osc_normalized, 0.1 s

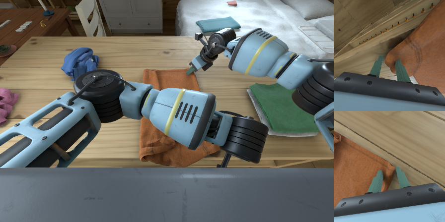R 702 -124 838, 33 32 -89, 71 -71 0, 37. L 337 -197 837, 29 -24 -93, 64 77 0, 35. Base. Head 0 58. Camera 193 0 1266, 53 0 -85, 0 -100 0

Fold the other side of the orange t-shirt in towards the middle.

[-0.006, 0.009, -0.004, 0.000, 0.000, 0.000, 0.43, 0.005, 0.006, 0.000, 0.000, 0.005, 0.000, 0.46, 0.000, 0.000, 0.000, 0.000, 0.000]
